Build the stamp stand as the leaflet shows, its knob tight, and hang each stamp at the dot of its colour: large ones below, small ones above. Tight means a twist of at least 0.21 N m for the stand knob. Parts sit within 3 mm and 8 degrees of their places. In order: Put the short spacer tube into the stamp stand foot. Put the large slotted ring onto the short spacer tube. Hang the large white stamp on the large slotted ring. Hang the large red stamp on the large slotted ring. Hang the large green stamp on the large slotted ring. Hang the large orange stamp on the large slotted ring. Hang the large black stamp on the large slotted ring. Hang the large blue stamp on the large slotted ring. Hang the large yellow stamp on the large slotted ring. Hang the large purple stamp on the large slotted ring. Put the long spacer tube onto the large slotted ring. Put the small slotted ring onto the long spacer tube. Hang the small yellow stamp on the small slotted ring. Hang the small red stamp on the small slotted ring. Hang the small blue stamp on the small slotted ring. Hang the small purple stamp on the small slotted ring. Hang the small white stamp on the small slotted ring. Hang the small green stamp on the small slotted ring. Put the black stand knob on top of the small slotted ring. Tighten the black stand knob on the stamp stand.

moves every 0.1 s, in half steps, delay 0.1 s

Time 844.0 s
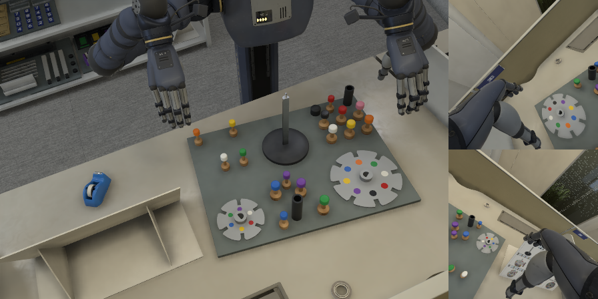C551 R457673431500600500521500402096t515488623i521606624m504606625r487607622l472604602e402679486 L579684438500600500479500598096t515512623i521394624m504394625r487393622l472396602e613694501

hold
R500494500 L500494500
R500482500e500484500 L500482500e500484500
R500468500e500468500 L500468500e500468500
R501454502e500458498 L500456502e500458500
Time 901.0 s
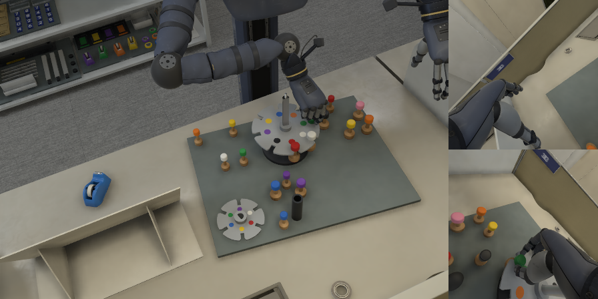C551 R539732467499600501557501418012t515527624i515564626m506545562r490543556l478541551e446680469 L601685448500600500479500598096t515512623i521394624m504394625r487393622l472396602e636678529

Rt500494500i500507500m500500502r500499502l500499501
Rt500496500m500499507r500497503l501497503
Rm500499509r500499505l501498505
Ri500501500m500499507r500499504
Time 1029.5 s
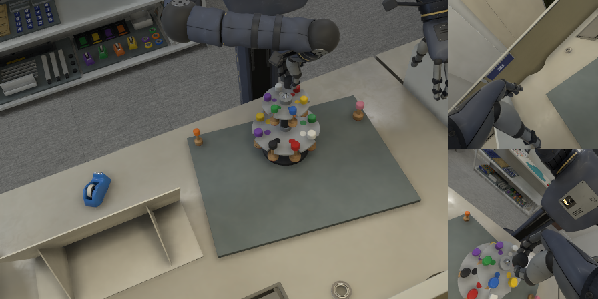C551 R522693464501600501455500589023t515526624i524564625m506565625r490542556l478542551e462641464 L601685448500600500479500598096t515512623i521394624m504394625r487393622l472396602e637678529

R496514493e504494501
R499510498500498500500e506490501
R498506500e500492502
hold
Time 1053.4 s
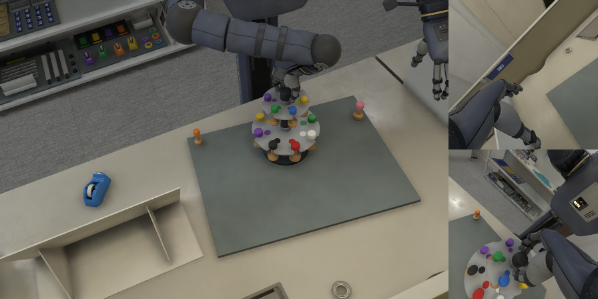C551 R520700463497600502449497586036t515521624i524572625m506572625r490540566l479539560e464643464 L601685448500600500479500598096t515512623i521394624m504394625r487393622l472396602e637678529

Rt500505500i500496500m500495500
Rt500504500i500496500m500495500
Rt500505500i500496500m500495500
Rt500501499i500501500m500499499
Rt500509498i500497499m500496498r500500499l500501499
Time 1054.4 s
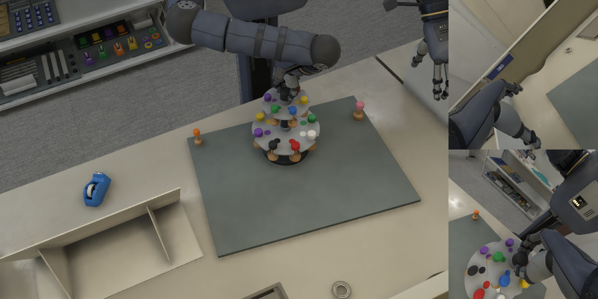C551 R520701462497600501455497589024t515527624i524567625m506567625r490540563l479539557e463643464 L601685448500600500479500598096t515512623i521394624m504394625r487393622l472396602e637678529

R498500501500594498500r500500497l500500498e421500503
R500500500500600500500r500501497l500500498
R500500500500604500500e408494514
R500500500500604498500
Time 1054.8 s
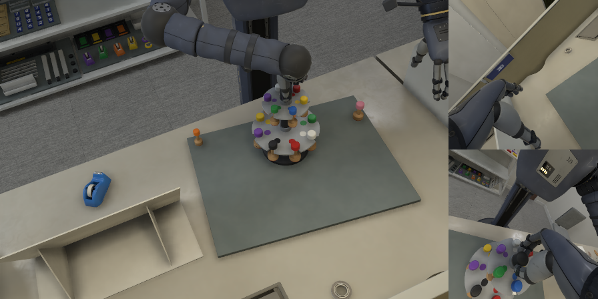C551 R520701462499600503530498595024t515527624i524566625m506566625r490540559l479540553e442642466 L601685448500600500479500598096t515512623i521394624m504394625r487393622l472396602e637678529

R500500502500602498500t501518495i499493499m500491497r500501498l500501498e408478529
R500500500500602500500
R500500500500604500500t502519494i498492498m500490497
R502500500499594498500t502520494r500501499l500501499e452446535
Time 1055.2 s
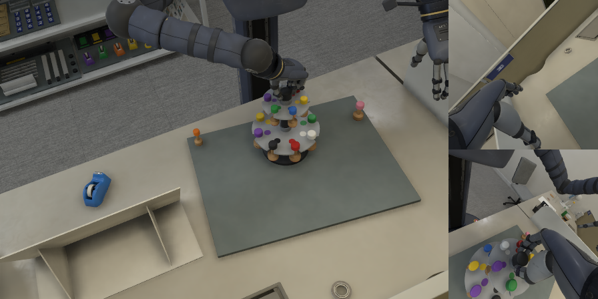C551 R520701462500600502584498555024t515527624i524566625m506566625r490541557l478541551e428638471 L601685448500600500479500598096t515512623i521394624m504394625r487393622l472396602e637678529

R502500500499578498500t502518495i499493498
R502500499500568498500t502520494i499492498r500502499e505416528
R504500499500558500500
R502500499500542500500t502519495i499493498e545406528
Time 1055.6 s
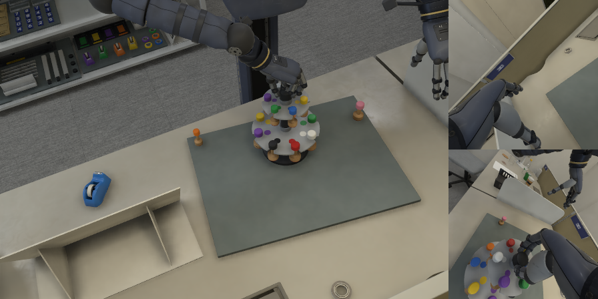C551 R520701463502600501600498496024t515527624i524566625m506566625r490542556l478542551e423624478 L601685448500600500479500598096t515512623i521394624m504394625r487393622l472396602e637678529

R502500499500530500500t502521494i499492498
R502500499500528500500e559422527
R500500498500526500500e552440523
R500502500502526500500
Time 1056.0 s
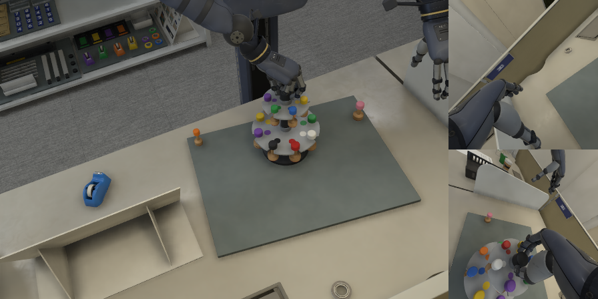C551 R520701463503600500595497469024t515527624i524565625m506566625r490543556l478542550e433605484 L601685448500600500479500598096t515512623i521394624m504394625r487393622l472396602e637678529

R502502500502528500500t502515496i499495499m500492497e487516493
R500500498500528500500t502516496
R500502500500542500500t503518495i499494498m500491497
R500502500500566500500t503520494i498493498m500490496
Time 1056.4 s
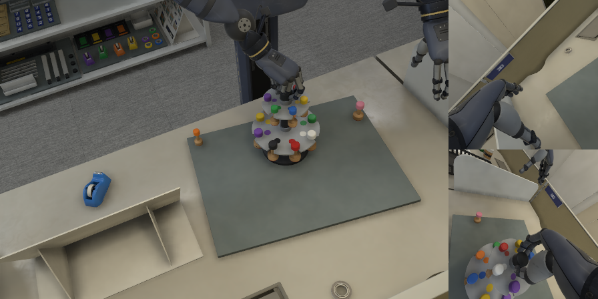C551 R520701463503600500585498448024t515527624i524566625m506566626r490543556l478542550e432608482 L601685448500600500479500598096t515512623i521394624m504394625r487393622l472396602e637678529

R500500498500586500500t503518495
R502502499500596500500t503520494i498492498m499489496e572502475
R502502499500602502500
R502500499500604502500e611486486
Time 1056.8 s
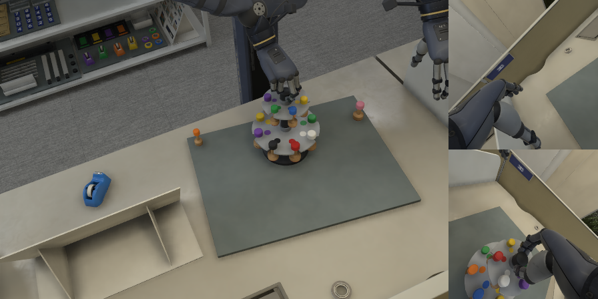C551 R520701463503600498536498407024t516527624i523566625m506566625r490543556l478542550e444610477 L601685448500600500479500598096t515512623i521394624m504394625r487393622l472396602e637678529

R500500498500600500500
R500500498500586500500e578516486
R500500500500566502500e547540477
R500500500501536502500
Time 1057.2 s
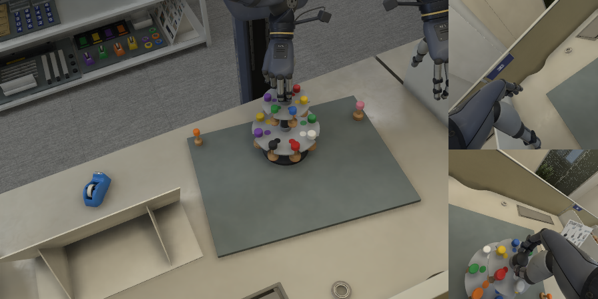C551 R520701463501600497469497405024t515527624i523566625m506566625r490543556l478542550e460614473 L601685449500600500479500598096t515512623i521394624m504394625r487393622l472396602e637678529

Rt501520494m500490497
Rt501519494i500493498m500491497
Rt501520494
Rt501512497i499496499m500494498
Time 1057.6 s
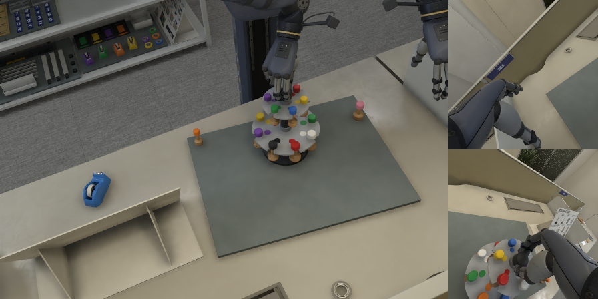C551 R520701463500600497460497409024t515527624i524566625m506566626r490543556l478542550e461615473 L601685448500600500479500598096t515512623i521394624m504394625r487393622l472396602e637678529

Rt500503500i499499500m500498500
R498500500500494500500t500499500i499501500m500501500
R498502500500478500500t500498500i500502500m500502500
R498502500500458500500t500497500i500504500m500504500
R498500500500428498500t500495500i500505500m500506500r500499501l500500501
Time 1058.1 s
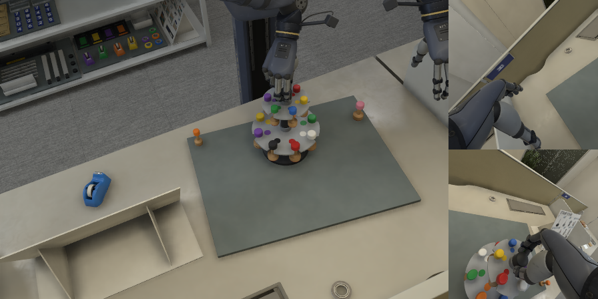C551 R520701463500600497471497404029t515524625i523568625m506568626r490543556l478542550e457615473 L601685448500600500479500598096t515512623i521394624m504394625r487393622l472396602e637678529

R498500500500404498500t500494500i500506500m500506500r500498504l500499503e399504508
R498500500500394500500t500496500l501497504
R498500501500394500500r500498506l500499504e392516520
R500500502500402498500r500500504l500499503
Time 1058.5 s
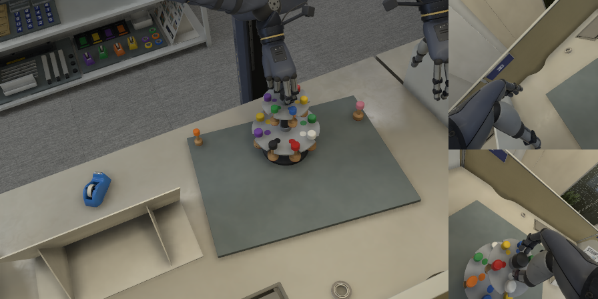C551 R520701462501600498540498408040t515519625i523574625m506574626r490541559l478539554e435617475 L601685448500600500479500598096t515512623i521394624m504394625r487393622l472396602e637678529

R500498500500410498500m501500499r500500504l500500502e436498527
R500498500500426498500l501500502e473476526
R502498500500446498500i501500500r500500502
R502498499500456498500r500500502l500500502
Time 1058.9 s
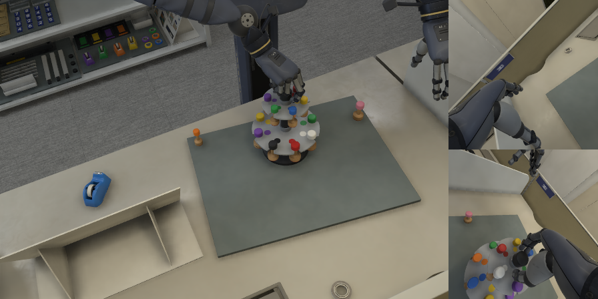C551 R519701463502600500586498449041t515518625i523574625m507574625r490541564l479539557e427614480 L601685448500600500479500598096t515512623i521394624m504394625r487393622l472396602e637678529

R500498498500458498500l500500502e494504500
R501498496500458500500r500499501e472546487
R499500498500452500500e461590476
R498502500500444500500e461608474
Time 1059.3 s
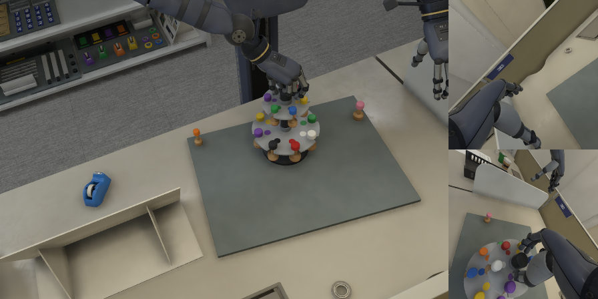C551 R520701462502600501598498479041t515518625i524574625m507574625r490540566l478539559e423623478 L601685448500600500479500598096t515512623i521394624m504394625r487393622l472396602e637678529

R498502500500438500500e480606474
R500500500500432500500
R500500500500420500500
R502500500500408500500
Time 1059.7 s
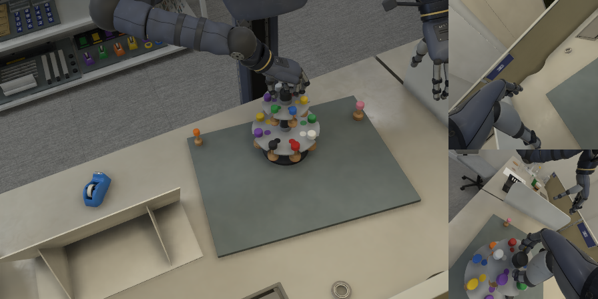C551 R520701462501600502596498527041t515518625i524574625m507574625r490540566l478539559e423641472 L601685448500600500479500598096t515512623i521394624m504394625r487393622l472396602e637678529

R502500500500398498500e575536465
R502500500500394500500
R502502500500392500500e600512471
R502502500500392502500
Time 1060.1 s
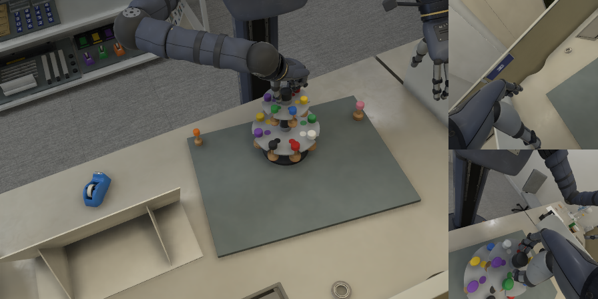C551 R520701463501600503559497581041t515518625i524574625m507574625r490540566l478539559e435647467 L601685448500600500479500598096t515512623i521394624m504394625r487393622l472396602e637678529

R500500500498392501500e600498486
R500500500498396501500
R500500500498408501500e579478499
R500502500498426501500e557468504
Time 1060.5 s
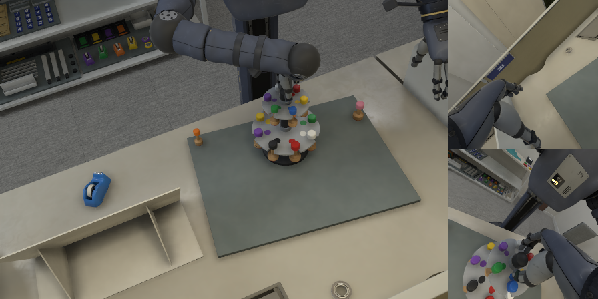C551 R520701463499600504474496596041t515518625i524574625m507574625r490540566l478539559e460646463 L601685448500600500479500598096t515512623i521394624m504394625r487393622l472396602e637678529

R500500498497458503500
hold
hold
hold
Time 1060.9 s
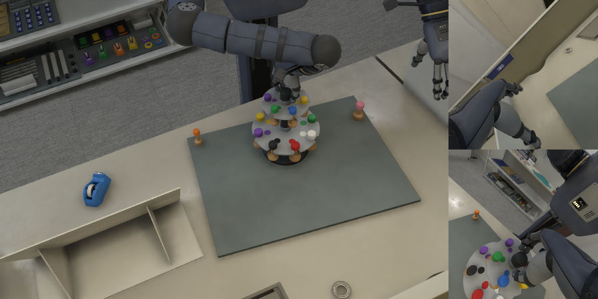C551 R520701463497600502449497586041t515518625i524574625m507574625r490540566l478539559e464644464 L601685448500600500479500598096t515512623i521394624m504394625r487393622l472396602e637678529

Rt500506499i500496500m500496500
Ri500495500
Rt500506500i500495500m500496500
Ri500495500m500496500
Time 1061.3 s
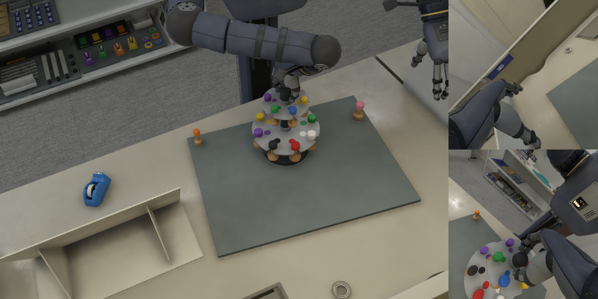C551 R520701463497600502450497586034t515522624i524571625m507571625r490540566l478539559e464644464 L601685448500600500479500598096t515512623i521394624m504394625r487393622l472396602e637678529

Rt500503500i500495500m500496500
Rt500504500i500495500m500496500
R500500500500504500500t500502500i499500500m500495500
R498500500500532500500t500504499i499497499m500499500
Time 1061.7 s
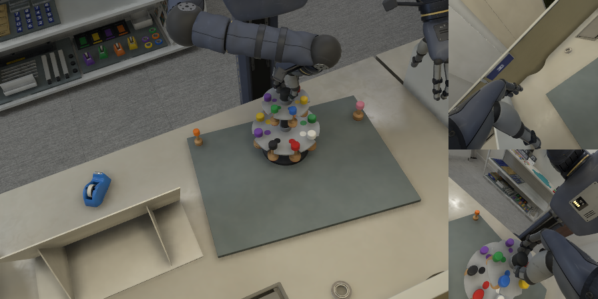C551 R520701463497600502450497587026t515525625i524567626m507567625r490540566l478539559e464644464 L601685448500600500479500598096t515512623i521394624m504394625r487393622l472396602e637678529

R498500500499566498500t501511497i499493498m499496498r500500498l500500499e455500497
R498500500499588498500t502518495i499489497m499493497r500500497l501500497
R498500500500598500500t503520494i498489497m499492497e416498506
R498500500502602500500r500500497l501501498
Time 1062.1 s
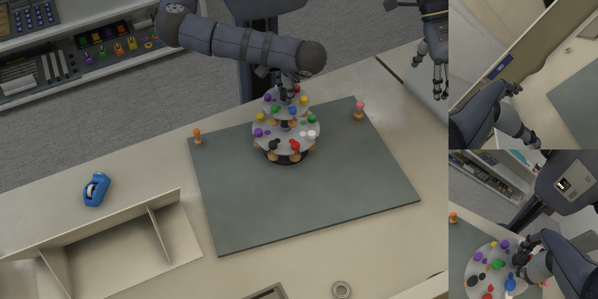C551 R520701462498600502490498599024t514527624i524566625m506566625r491540564l479539558e455644464 L601685448500600500479500598096t515512623i521394624m504394625r487393622l472396602e637678529

R498498500500604498500t505519494i498488497m500492497r500500497l500500498e403494517
R498498501500604498500l500500498
R498500501500604498500r500500497l500500498e410476531
R500500502500604500500
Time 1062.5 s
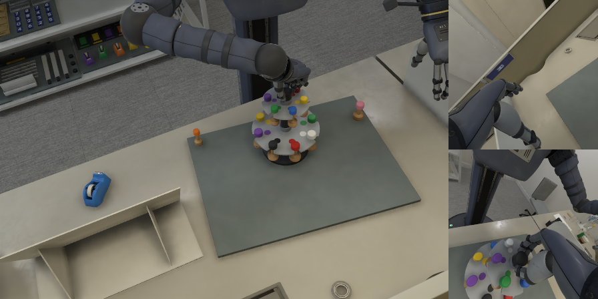C551 R520701462500600503570498571023t514528624i524566626m506566625r491540561l479540555e430641469 L601685448500600500479500598096t515512623i521394624m504394625r487393622l472396602e637678529

R500498502498602500500r499501497l500501498e435452537
R500498502499590498500e458438535
R500500502499576498500
R501500502500568500500r500501499l500501498e517400529
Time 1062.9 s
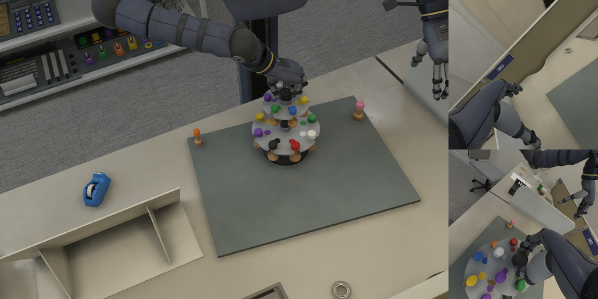C551 R520701462502600502600498508023t514527624i524566626m506565625r490541558l478541552e421629476 L601685448500600500479500598096t515512623i521394624m504394625r487393622l472396602e637678529

R501500502500554500500
R501500502500542500500
R500500502500538500500r500501499e544430523
R500500502500536502500e522468510
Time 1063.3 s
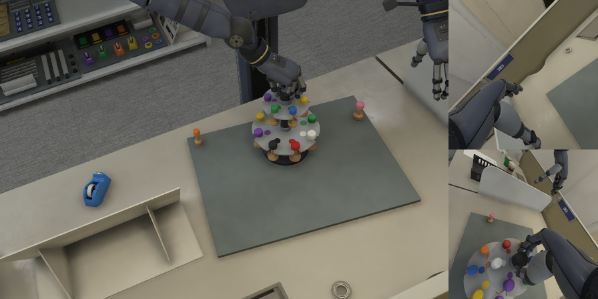C551 R520701462503600501595497469023t514527624i524565626m506565624r490541557l478542551e429610482 L601685448500600500479500598096t515512623i521394624m504394625r487393622l472396602e637678529

R501500502500536502500e494516492
R501500502500548500500e477554478
R500500502500568500500e487566468
R501500502498586500500t506520495r500501500
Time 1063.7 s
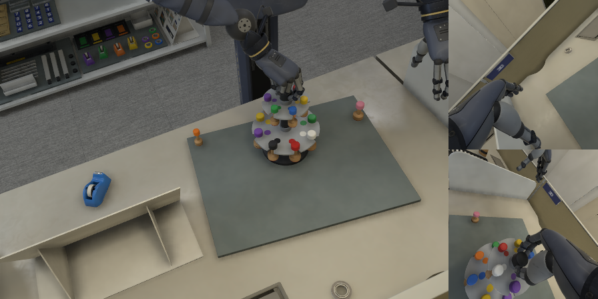C551 R520701462503600500580498440023t513527624i524565626m506565625r490542556l478542551e427618478 L601685448500600500479500598096t515512623i521394624m504394625r487393622l472396602e637678529

R502500500498596501500
R504500501500602502500e599490473
R504500501500604502500
R504500501500602502500e613492485
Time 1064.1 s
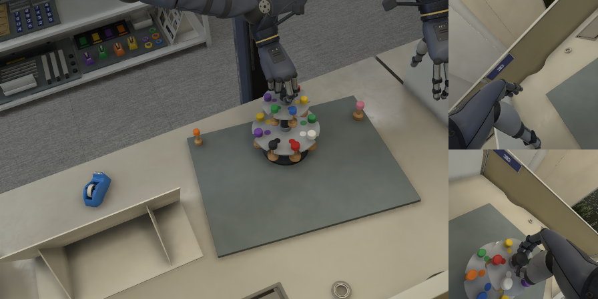C551 R519701463503600499529498404023t514527624i524566626m506565624r490543556l478542551e439619473 L601685448500600500479500598096t515512623i521394624m504394625r487393622l472396602e637678529

R502500500500588502500
R502500500500568502500
R502500499500538502500
R502500499
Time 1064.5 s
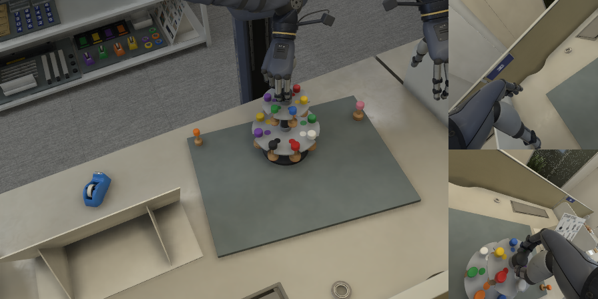C551 R520701463501600497462498408023t514527624i524566626m506565624r490543556l478542551e459619471 L601685448500600500479500598096t515512623i521394624m504394625r487393622l472396602e637678529

hold
hold
Rt504515496i499492497m500495498
R502500499500496500500t501504499i500498499m500499499
R502500499500482500500t500499500i500501500m500501500e489492503
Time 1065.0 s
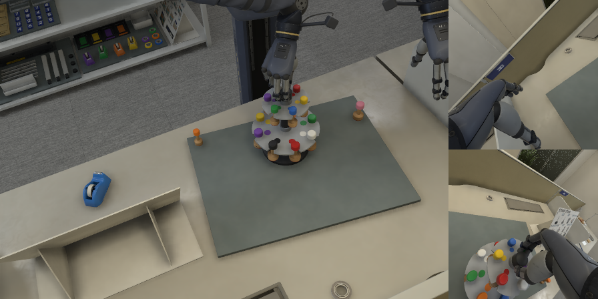C551 R520701463501600497460497408023t514527624i524565626m506565625r490543556l478542551e459619471 L601685448500600500479500598096t515512623i521394624m504394625r487393622l472396602e637678529

R502500499500464502500t500498500i500502500m500502500
R500500498501434502500t500497500i500503500m500503500
R498500500502406500500t501496500i500505500m500504500e403502511
R498500501500394500500t501493500i500507500m500508500r500498504l500499501
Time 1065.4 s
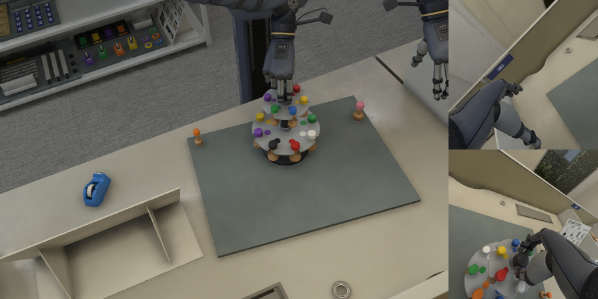C551 R520701462501600498497498400030t514523624i524569625m506568625r490543556l478542551e447618472 L602685448500600500479500598096t515512623i521394624m504394625r487393622l472396602e637678529

R496498501500394500500t501495500m500506501r500499504l500498505
R498500501500402498500t501498500r500498507l500499504e403516525
R500500500500408498500l501499506
R500500500500422500500r500499505e463484524
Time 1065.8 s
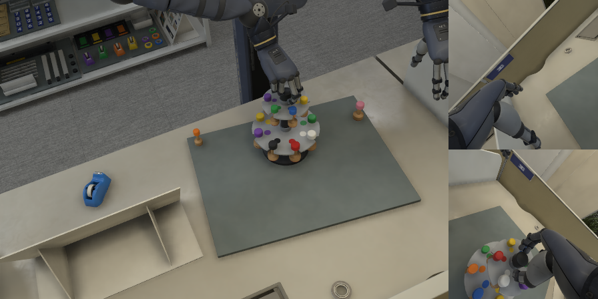C551 R520701463502600500567498426041t515518624i524575625m506575625r490541562l478540555e427620477 L601685448500600500479500598096t515512623i521394624m504394625r487393622l472396602e637678529

R500498498500440498500r500500502l501499504e489470520
R500498498500450498500r500500502
R500498498500454500500
R500498498498456500500e480538491
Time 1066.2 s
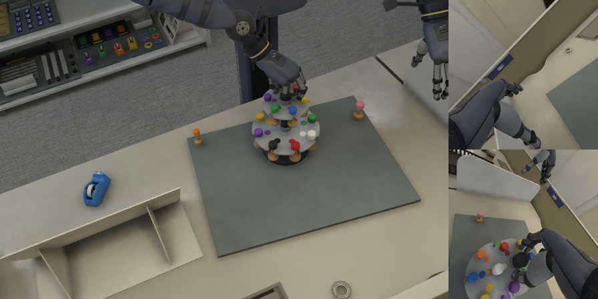C551 R520701463502600501593498463041t515519624i524575625m506575625r490540566l479539559e426615480 L601685448500600500479500598096t515512623i521394624m504394625r487393622l472396602e637678529

R500500498500450500500e460588478
R497502497500442500500e465610475
R496502499500438498500
R500500500500432498500
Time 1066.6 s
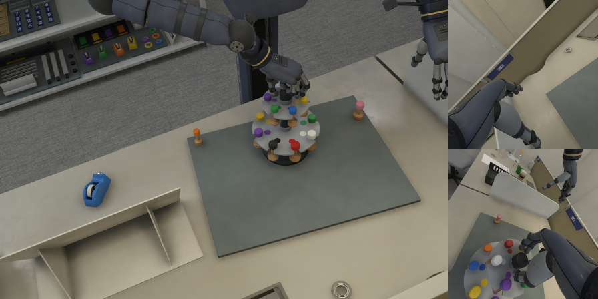C551 R520701462502600501600498502041t515519624i524575625m506575625r490540566l479539560e420635475 L601685448500600500479500598096t515512623i521394624m504394625r487393622l472396602e637678529

R502498500500418500500
R502500500500406500500
R502502500500398500500e579532464
R502502500500394500500
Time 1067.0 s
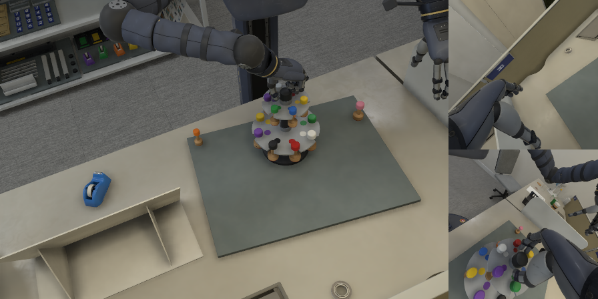C551 R520701462501600503579497561041t515519624i524575625m506575625r490540566l479539560e431646468 L601685448500600500479500598096t515512623i521394624m504394625r487393622l472396602e637678529

R502500500500392500500e602510472
R502500500498392501500
R500500500498392501500e598500487
R500502500498396501500
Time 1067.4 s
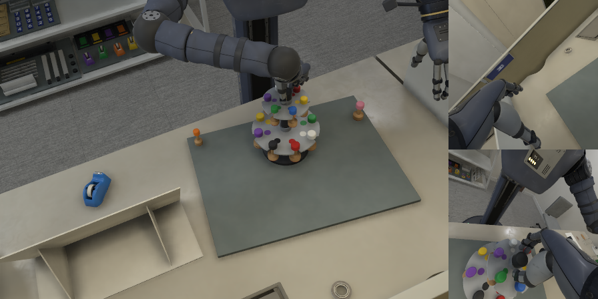C551 R520701463500600503509497600041t515519624i524575625m506575625r490540566l479539560e452648464 L601685448500600500479500598096t515512623i521394624m504394625r487393622l472396602e637678529

R500502500497410503500e576476500
R500500500497430503500e559462504
R500498498498462501500
hold
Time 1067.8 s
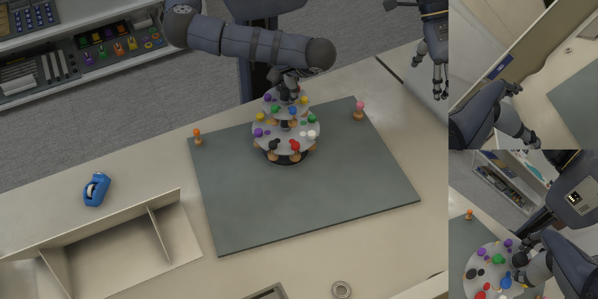C551 R520701463498600502451497587041t515519624i524575625m506575625r490540566l479539560e464643464 L601685448500600500479500598096t515512623i521394624m504394625r487393622l472396602e637678529

hold
hold
Rt500501500i500499500m500499500
Rt500505500i500495500m500495500
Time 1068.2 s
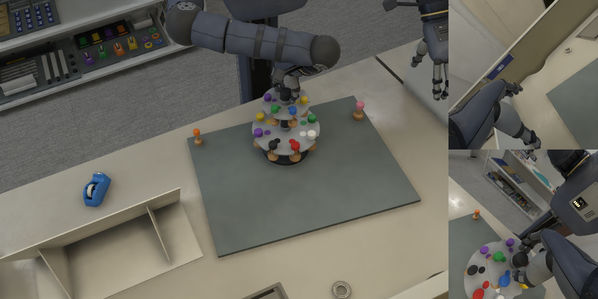C551 R520701462498600502450497586041t515519624i524575625m506575625r490540566l479539560e464643464 L601685448500600500479500598096t515512623i521394624m504394625r487393622l472396602e637678529

Rm500495500
Rt500505500i500495500m500495500
Rt500504500i500495500m500495500
Rt500504500i500495500m500495500
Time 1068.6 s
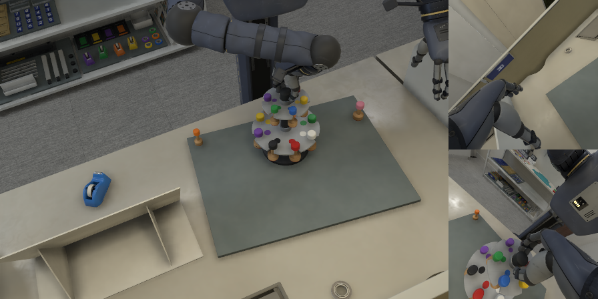C551 R520701462498600502450497586030t515524624i524569625m506569626r490540566l479539560e464643464 L601685448500600500479500598096t515512623i521394624m504394625r487393622l472396602e637678529

Rt500504500i500495500m500497500
Rt500501500i499499500
Rt500508498i499496499m500495498r500500499l500500499
Rt501516496i498492498m500492497r500500497l500500497
Rt502520494i499489497m500490496
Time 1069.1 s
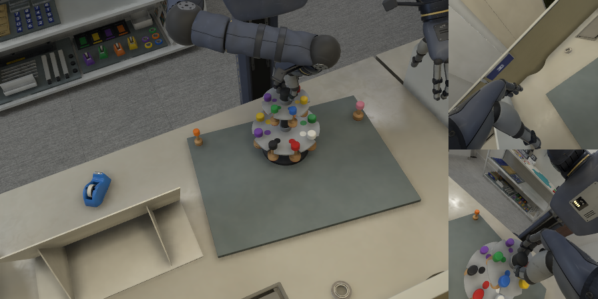C551 R520701463498600502450497586025t515527624i524567626m506567626r490540566l479539559e464643464 L601685448500600500479500598096t515512623i521394624m504394625r487393622l472396602e637678529

R500500500500520500500r500500497l501500497
R500500500500552500500t502520494i498488497m500489496r500500497l501501497
R498500500500578500500t502519494e442500500
R498500500500594500500r500500497l500500498
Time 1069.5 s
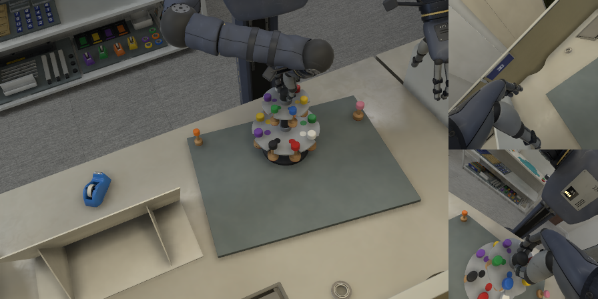C551 R520701462498600502482497598023t515528624i524566626m506566625r491540561l479540555e457644464 L601685448500600500479500598096t515512623i521394624m504394625r487393622l472396602e637678529

R500500500500602500500r500500497l500500498e409498508
R500500500500604498500
R498500500499604498500r499501498l500501498e400490522
R498500500498604500500e408478529
